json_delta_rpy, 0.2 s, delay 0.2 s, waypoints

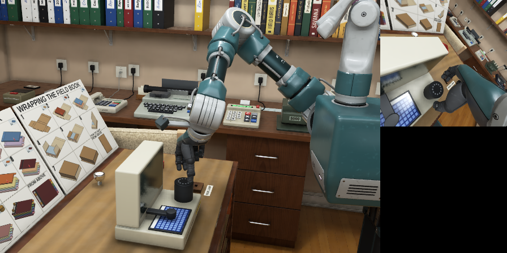R 432 -40 136, 0 0 -100, 36 -93 -1, 64, tips 15 7 124, 24 87 126, 6 86 125, -10 40 66, -21 39 60. Camera 354 914 579, 7 -95 -31, -100 -9 3

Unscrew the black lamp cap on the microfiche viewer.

{"arm": {"position": {"x": 0.0, "y": -0.5, "z": -3.2}, "thumb": {"thumb_x": 0.2, "thumb_y": 0.0, "thumb_z": 0.0}, "index": {"index_x": 0.1, "index_y": 1.2, "index_z": 0.0}, "middle": {"middle_x": 0.0, "middle_y": -0.2, "middle_z": 0.0}, "ring": {"ring_x": -0.1, "ring_y": 0.1, "ring_z": -0.1}, "little": {"little_x": -0.6, "little_y": 0.0, "little_z": 0.0}}}
